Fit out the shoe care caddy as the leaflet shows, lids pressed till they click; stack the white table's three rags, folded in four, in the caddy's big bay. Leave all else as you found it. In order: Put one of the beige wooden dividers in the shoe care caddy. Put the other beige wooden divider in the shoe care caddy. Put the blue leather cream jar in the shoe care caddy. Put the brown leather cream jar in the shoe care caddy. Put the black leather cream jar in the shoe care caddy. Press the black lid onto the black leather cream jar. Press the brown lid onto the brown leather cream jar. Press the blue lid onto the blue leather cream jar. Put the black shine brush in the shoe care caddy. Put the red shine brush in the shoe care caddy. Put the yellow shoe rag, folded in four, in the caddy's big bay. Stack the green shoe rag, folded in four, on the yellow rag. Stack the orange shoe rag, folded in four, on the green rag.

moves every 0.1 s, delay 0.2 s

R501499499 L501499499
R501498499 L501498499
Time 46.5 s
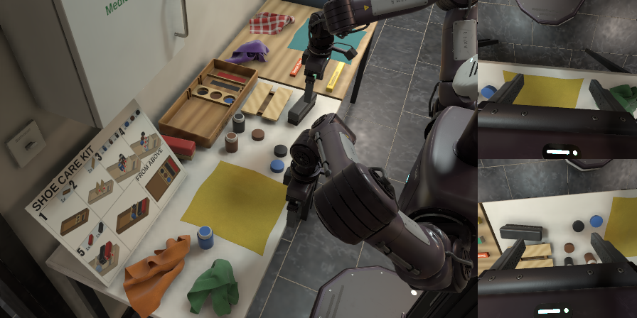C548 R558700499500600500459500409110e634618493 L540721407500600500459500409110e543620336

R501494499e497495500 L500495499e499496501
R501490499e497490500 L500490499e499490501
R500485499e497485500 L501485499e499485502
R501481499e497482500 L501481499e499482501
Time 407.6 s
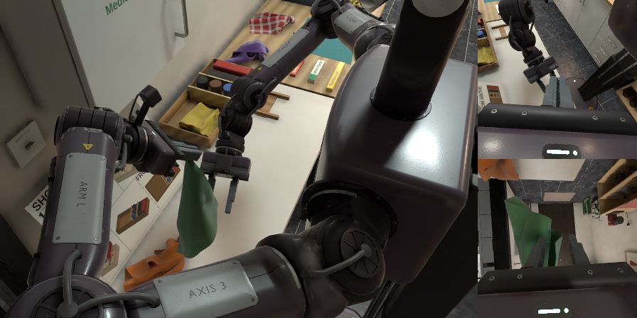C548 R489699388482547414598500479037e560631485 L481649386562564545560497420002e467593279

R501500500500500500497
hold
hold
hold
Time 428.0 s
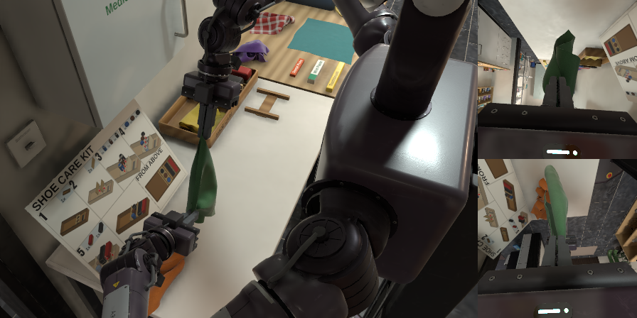C548 R483662410483591461591500459002e554601483 L475705390536547580409500541002e470633270

hold
hold
hold
hold
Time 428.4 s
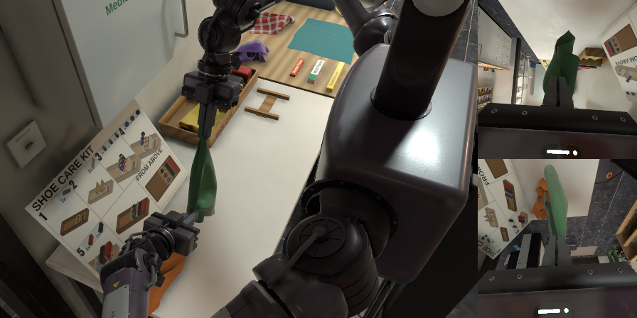C548 R483662410483591461591500459002e554601483 L475705390536547580409500541002e470633270

hold
hold
hold
hold
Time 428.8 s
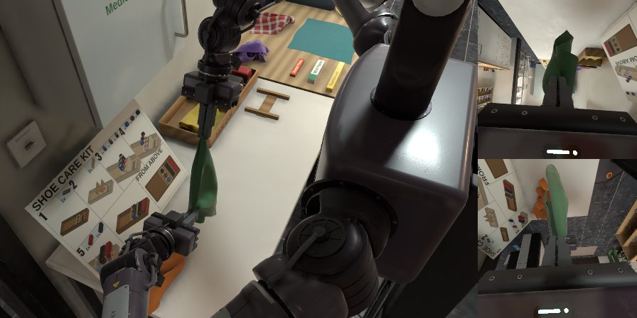C548 R483662410483591461591500459002e554601483 L475705390536547580409500541002e470633270

hold
hold
hold
hold
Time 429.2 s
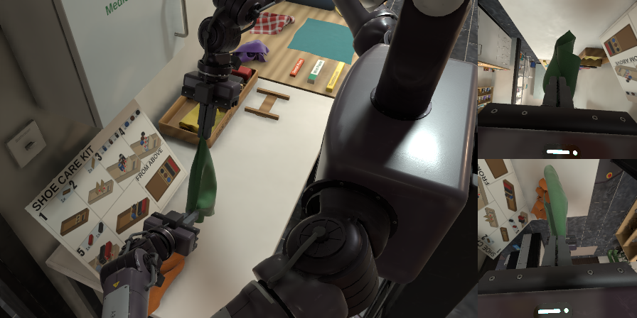C548 R483662410483591461591500459002e554601483 L475705390536547580409500541002e470633270

hold
L502498502500500500490
L503496504500500500527
L503496504
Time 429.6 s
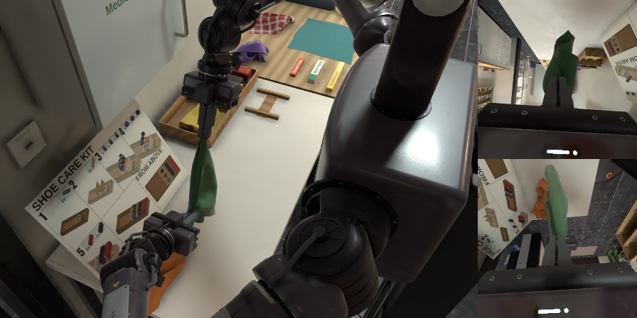C548 R483662410483591461591500459002e554601483 L475705391536547580409500541002e470633270

R502499500 L502498503
hold
hold
hold
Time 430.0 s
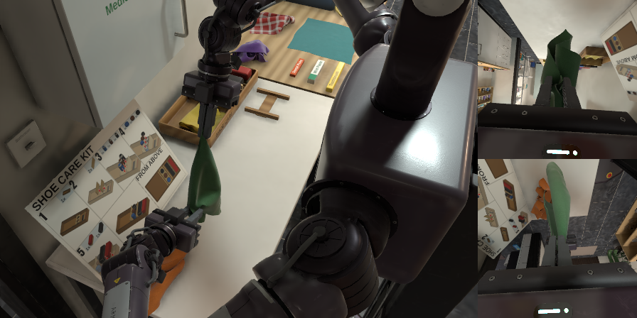C548 R483662410483590461591500459002e554601483 L476704392537547580409500541024e469633271

L502499500
hold
L501499500
Le497497503
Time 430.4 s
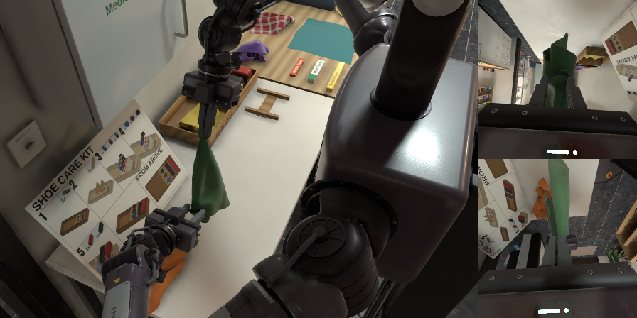C548 R483662410483590461591500459002e554601483 L476704392537547580409500541029e469633271

hold
hold
hold
hold
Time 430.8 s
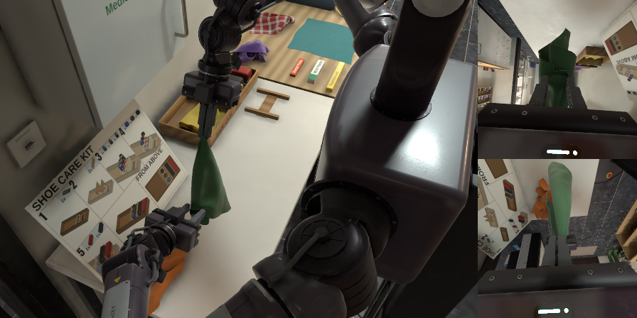C548 R483662410483590461591500459002e554601483 L476704392537547580409500541029e469633271

hold
L501499499500500500504
L500500498
L499501497500500500522
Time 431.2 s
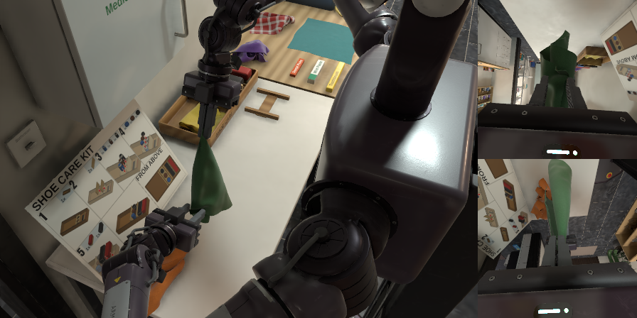C548 R483662410483590461591500459002e554601483 L476704392537547580409500541029e469633271

L498502492
L496503486500500500524
L494505484
L494506484500500500507
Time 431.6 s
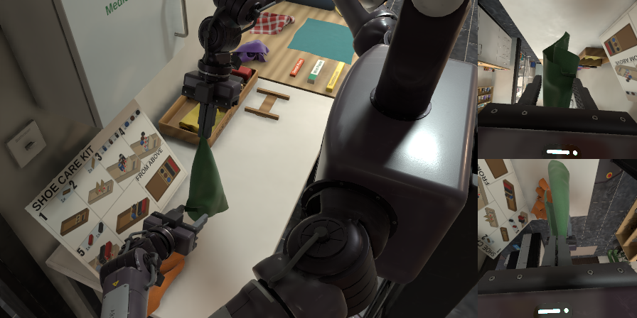C548 R483662411483590461591500459002e554601483 L475704390537547580409500541058e469632270

L494507484
L494509485
L495510486
L496508488
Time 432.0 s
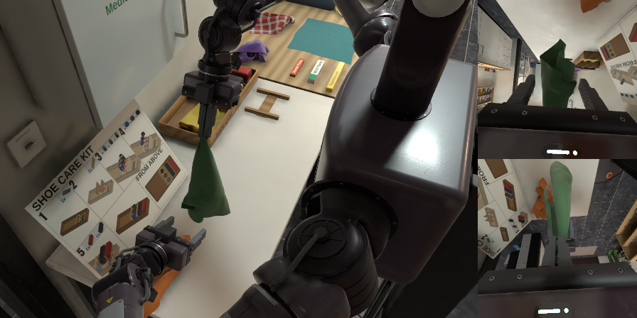C548 R483662410483590461591500459002e554601483 L472708382537547580409500541072e472632267

L498505492
L499502496500500500505
hold
L501500500
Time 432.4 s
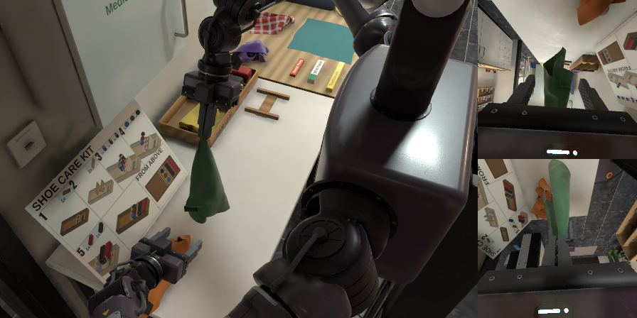C548 R483662410483590461591500459002e554601483 L470711378537547580409501541072e473632265

hold
L501499500500500500497
hold
hold
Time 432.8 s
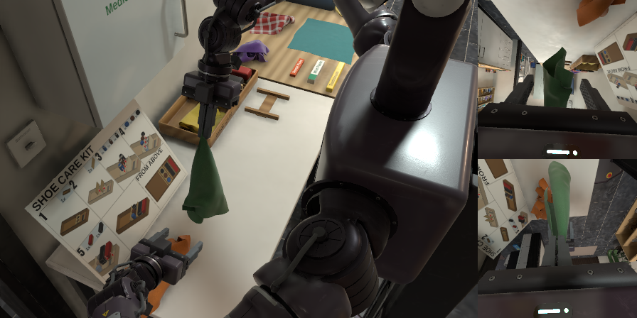C548 R483662410483590461591500459002e554601483 L470711378537547580409501541077e473632265

hold
hold
hold
hold
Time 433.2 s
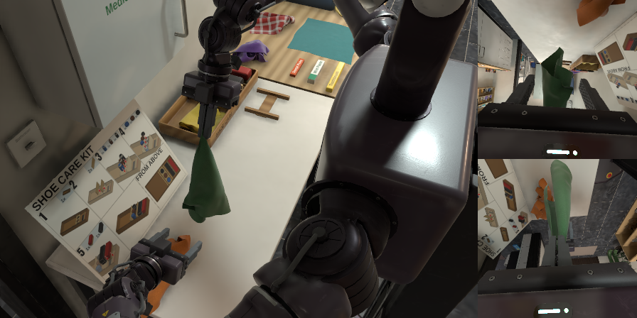C548 R483662410483590461591500459002e554601483 L470711378537547580409501541074e473632265

L502499501
hold
hold
hold
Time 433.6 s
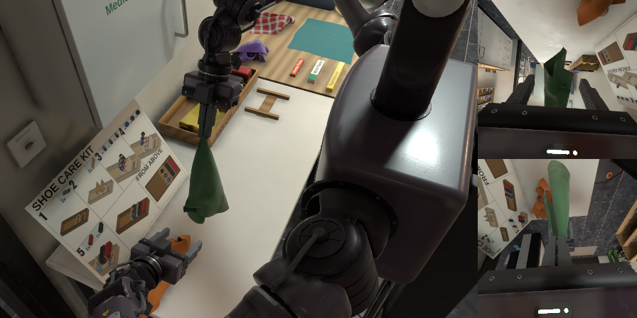C548 R483662410483590461591500459002e554601483 L470711378537547580409501541074e473632265

hold
hold
hold
hold
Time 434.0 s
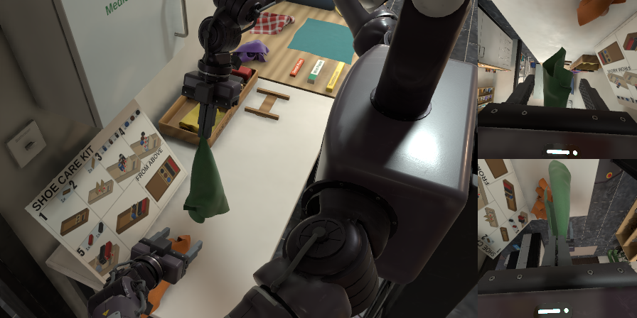C548 R483662410483590461591500459002e554601483 L470711378537547580409501541074e473632265

hold
hold
hold
hold
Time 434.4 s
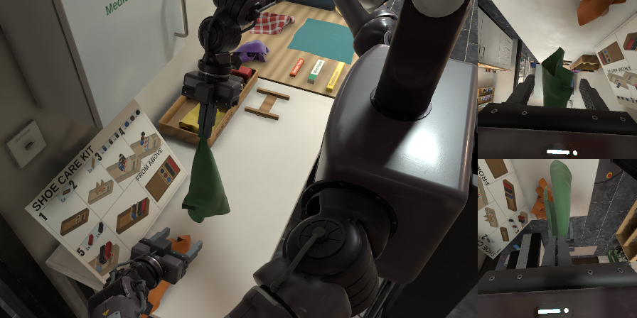C548 R483662410483590461591500459002e554601483 L470711378537547580409501541074e473632265

hold
hold
hold
hold
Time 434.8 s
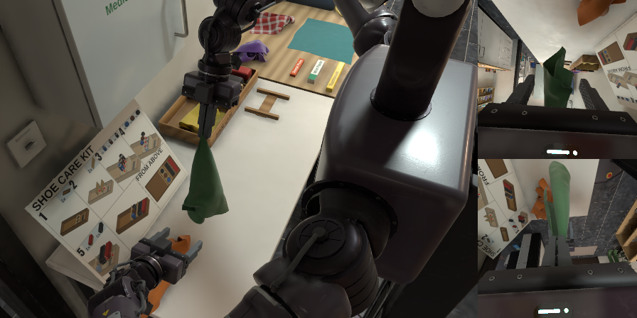C548 R483662410483590461591500459002e554601483 L470711378537547580409501541074e473632265

hold
hold
hold
hold
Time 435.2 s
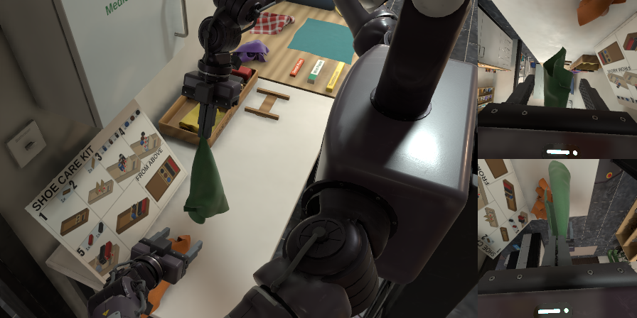C548 R483662410483590461591500459002e554601483 L470711378537547580409501541074e473632265

hold
hold
hold
hold
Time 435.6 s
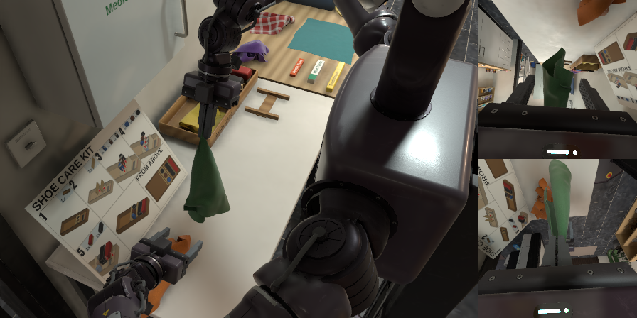C548 R483662410483590461591500459002e554601483 L470711378537547580409501541074e473632265

hold
hold
hold
hold
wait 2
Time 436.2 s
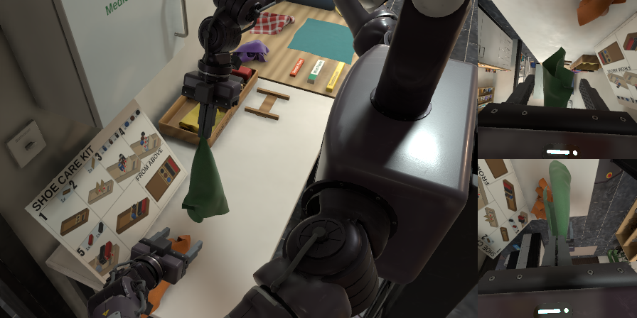C548 R483662410483590461591500459002e554601483 L470711378537547580409501541074e473632265

hold
hold
hold
hold
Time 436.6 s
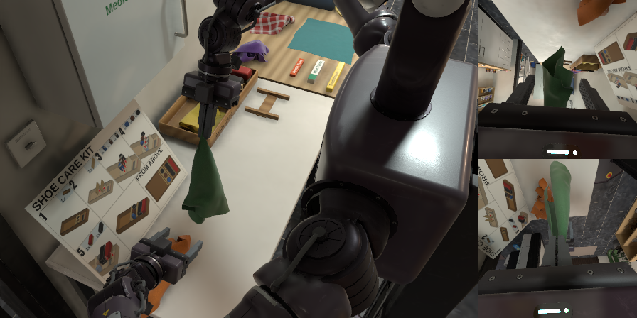C548 R483662410483590461591500459002e554601483 L470711378537547580409501541074e473632265

hold
hold
hold
hold
hold
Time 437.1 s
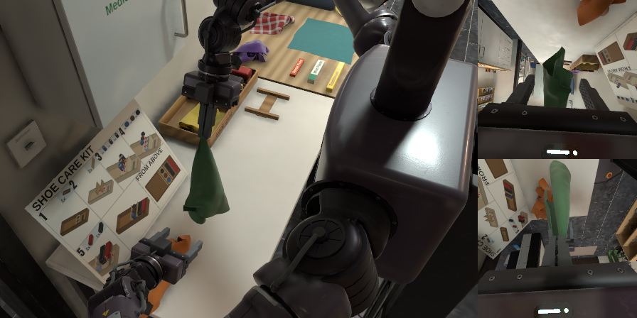C548 R483662410483590461591500459002e554601483 L470711378537547580409501541074e473632265

hold
hold
hold
hold
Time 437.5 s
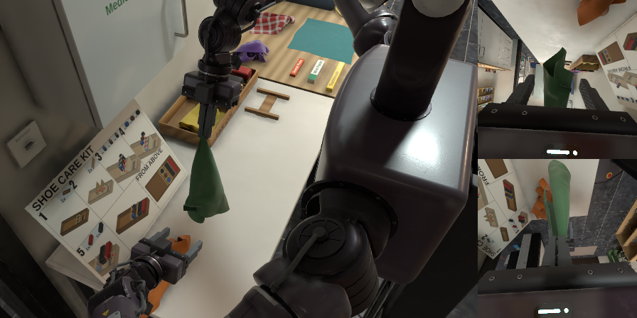C548 R483662410483590461591500459002e554601483 L470711378537547580409501541074e473632265

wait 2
R501499500500499500500 L501500500500499499503
R501499500501498501500 L502499500500499496500
R501500500501497502500 L502499500500499494496
R501500499501495502500 L503499501500498492500
R502499500501495502500 L503499501500497490491
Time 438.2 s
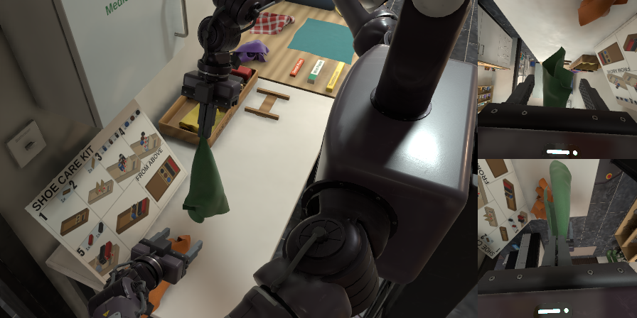C548 R483662410483591461592501461002e554601483 L470711378537546581409503540078e473632265

R502499500501495503500 L503499501500497489500
R501499500501494503500 L503499501500498489500
R501499500501494502500 L503498501500498489497
R501500500501495502500 L502498501501497489495
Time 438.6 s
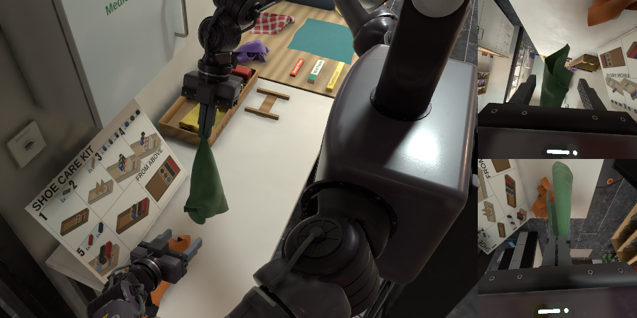C548 R483662410482591461595505468002e554601483 L471711378541540582409517537068e473634266

R501500499501494503500 L503499501501497490500
R502499499501494503500 L503499501500498490500
R502499500501495503500e500496499 L503498501500498489500
R501499500501494503500 L503499501500498489495
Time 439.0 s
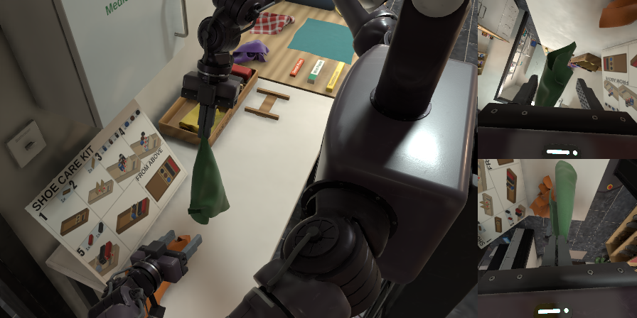C548 R483662410483591461597508477002e554600483 L471710379543532584411532533063e474637266

R501499500501494502500 L502499501500497490500
R501500500501495502500 L503499501500497490500
R501500500501495503500 L502498501501497489500
R502499500501494503500 L502498501501498489495
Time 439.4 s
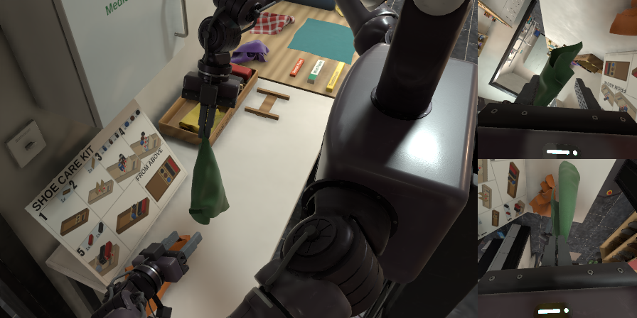C548 R483662410483591461598512485002e554599483 L472710379545525586417547530058e474640267

R502499500501494502500 L502499501500498490500
R501499500501494502500 L502499501500497490500
R501499500501494503500 L502499501500497489500
R501499499501494503500 L503498501500498489496
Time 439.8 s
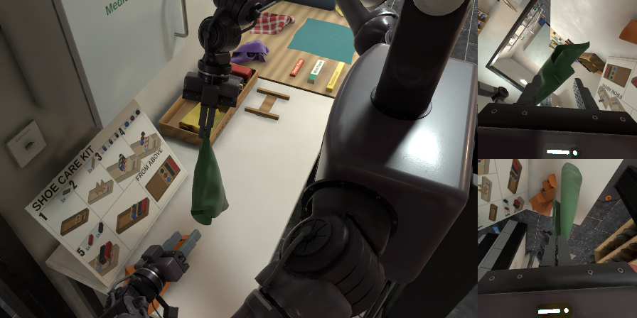C548 R483662410483591461599516494002e554599483 L473710380546517587425560528053e475643268

R502500499501495503500 L502498501501498490500
R502500500501495503500 L502499501501497490497
R501499500501494502500 L502499501500497489500
R501499500502494502500 L502498501500498489500e502506502
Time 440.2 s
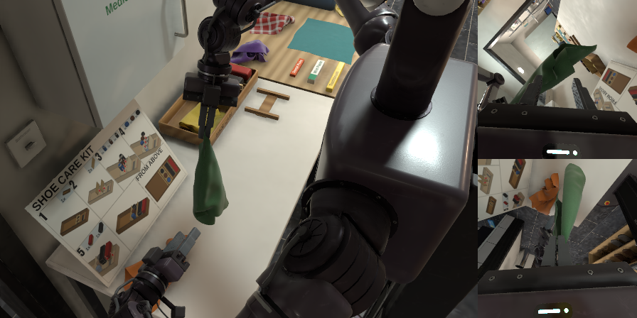C548 R483662410482590461598520503002e554599483 L473709380545509589435571525049e477647268

R501500500501495502500 L502499501500498491500
R501500500501496502500 L501499500500498493500
L501499500500499495500
R502499500500499501500 L502499500500499498503
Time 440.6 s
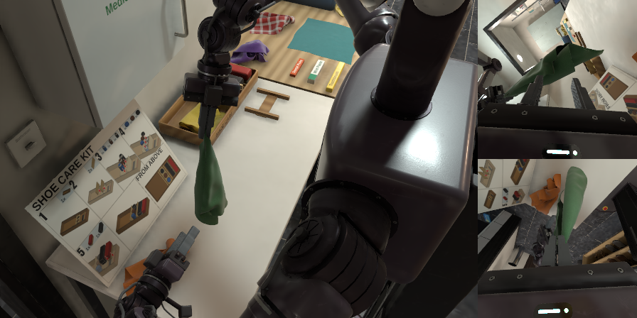C548 R483662410483591461597523512002e554599483 L473709381542502591446581523046e479649268

hold
hold
hold
L501500500500500500496
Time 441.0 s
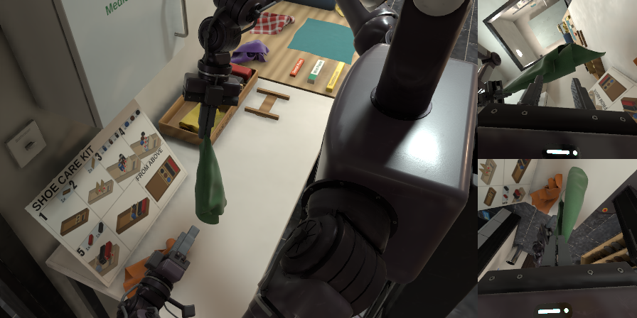C548 R483662410482590461596525514002e554599483 L474709381541500591449583522046e480650267

hold
hold
hold
hold
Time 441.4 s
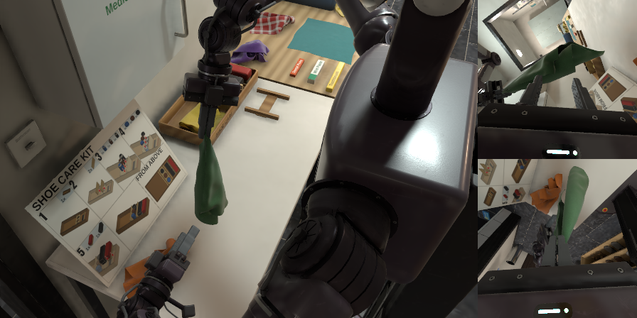C548 R483662410482590461596525514002e554599483 L474709381541500591449583522045e480651267

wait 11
R502499500
hold
hold
hold
hold
hold
hold
hold
hold
L502499501500500500503
L504499504
L507498508500500500496
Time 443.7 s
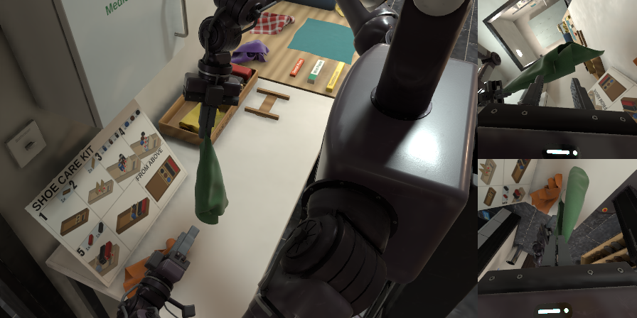C548 R483662410482590461596525514002e554599483 L474709381541500591449583522045e480651267

L509498511
L510498512500500500494
L510498513
L509498513500500501496
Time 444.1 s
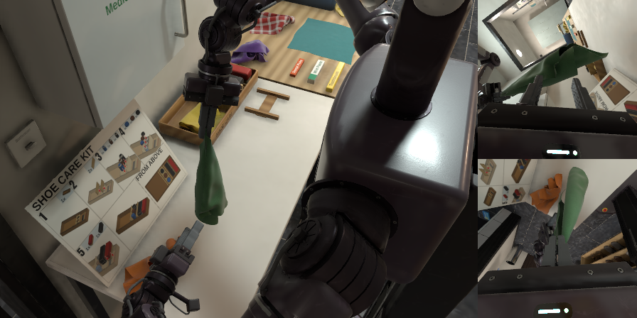C548 R483662410482590461596525514002e554599483 L476709385541500591450584522044e480652268

L508498513
L508499513500500500497
L507499511
L506499509
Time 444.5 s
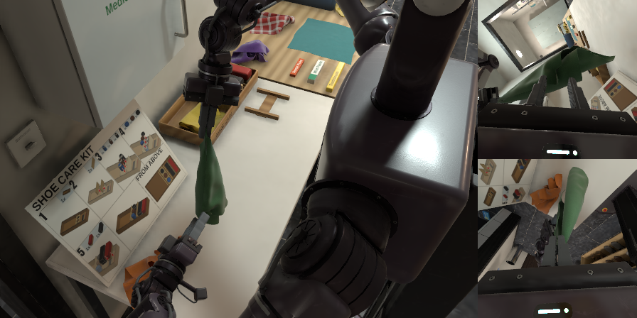C548 R483662410482590461596525514002e554599483 L480708391541500591449583522032e479654271

L504499506
L502499502
hold
hold
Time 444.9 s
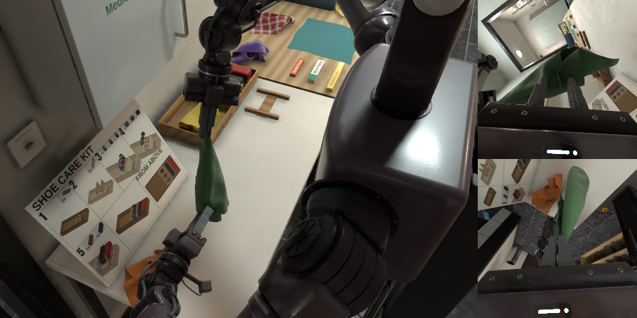C548 R483662410482590461596525514002e554599483 L482708394541500591449583522032e479655273

hold
hold
hold
hold
hold
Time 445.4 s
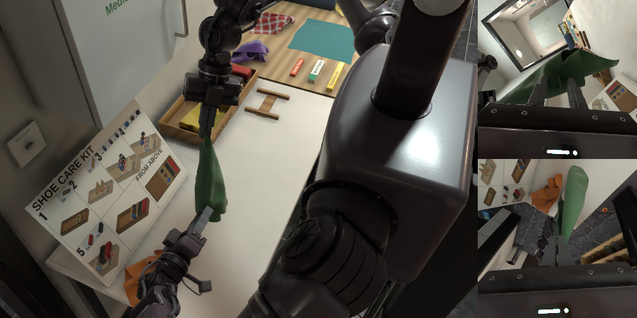C548 R483662410482590461596525514002e554599483 L482708394541500591449583522032e479655273

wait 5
L501500500500500500495
hold
hold
L501499500500500500495
hold
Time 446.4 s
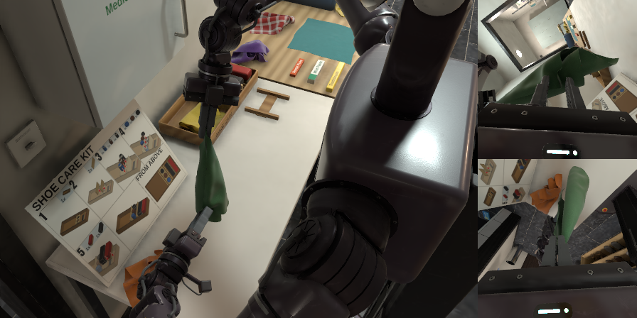C548 R483662410482590461596525514002e554599483 L482708394541500591449583522027e479655273

L501499499500500500495
hold
L501499500500500500495
hold
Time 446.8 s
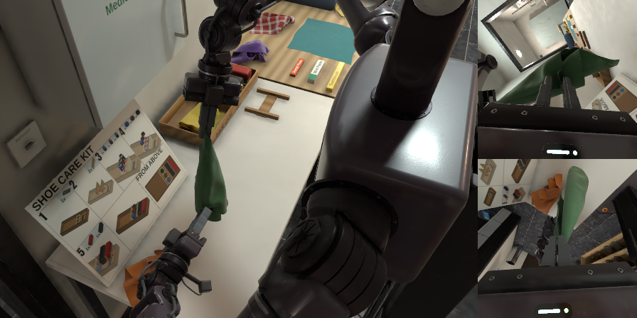C548 R483662410482590461596525514002e554599483 L482708394541500591450583522017e479655273

L501499500500500501497
hold
L501500499500500500497
hold
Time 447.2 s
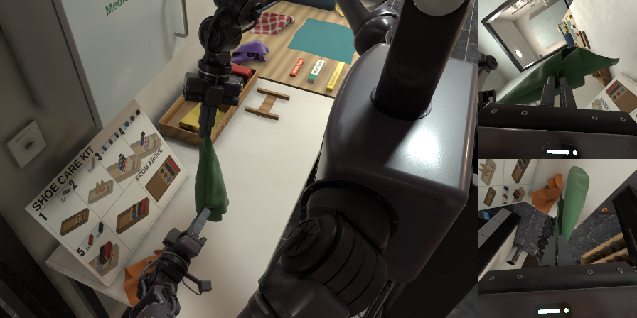C548 R483662410482590461596525514002e554599483 L482708394541501591449583522008e479655273

L501499500500500500497
L501499500
hold
L501500500501500500504
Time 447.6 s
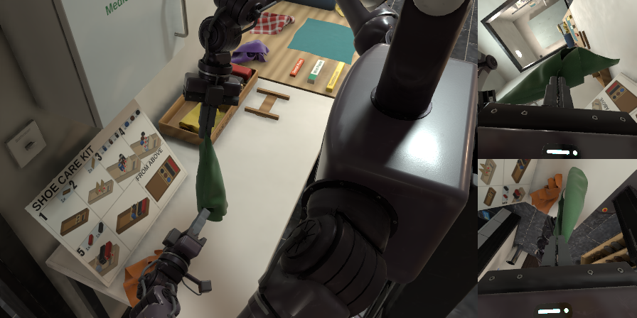C548 R483662410482590461596525514002e554599483 L482708394541500591449583522001e479655273

hold
hold
hold
hold
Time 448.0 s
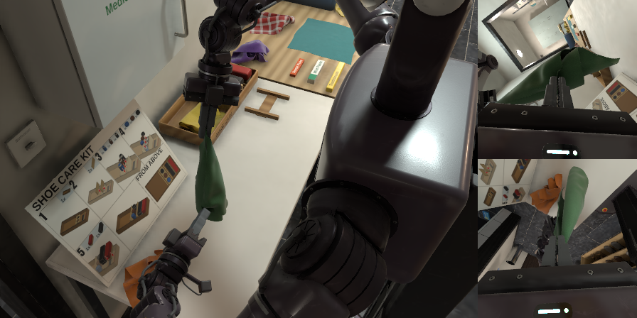C548 R483662410482590461596525514002e554599483 L482708394541500591449583523001e479656273

hold
hold
hold
L502499499499501500500
